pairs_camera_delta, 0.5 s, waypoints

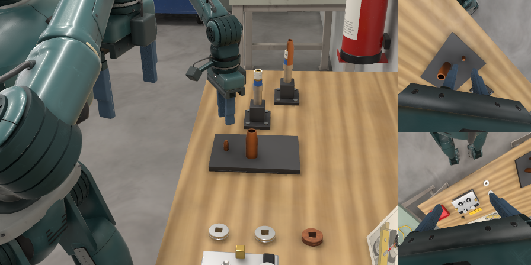R -100 -61 746, 4 86 51, 41 -48 77, 110. L 64 -40 1220, 5 86 51, -36 -47 81, 32. Base. Camera 695, -4 -86 -51

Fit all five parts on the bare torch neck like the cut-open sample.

R: position x=+0 y=+0 z=+0 | L: position x=+1 y=+46 z=+22 rotation rx=-0.1 ry=+0.0 rz=-0.1 | base forward=+0 left=+0 turn_left=+0.0
